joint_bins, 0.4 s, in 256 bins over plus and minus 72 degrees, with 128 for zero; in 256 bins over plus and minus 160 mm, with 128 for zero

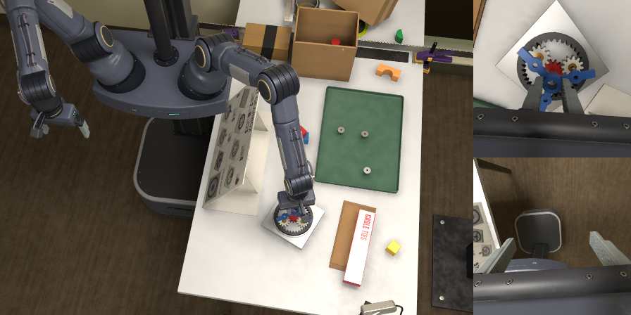R joints -14 11 5 95 -20 81 24, 409 -176 439, 0 0 -100, 0 -100 0, 110. L joints 34 48 -8 84 -16 36 -10, 437 494 86, 0 0 -100, 28 -96 0, 26. Torso joints 585. Base. Camera 1100 453 1792, -44 -9 -90, -13 99 -4

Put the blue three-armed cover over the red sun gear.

128 128 128 128 128 128 128 255 128 130 128 127 128 128 128 0 128 128 128 128
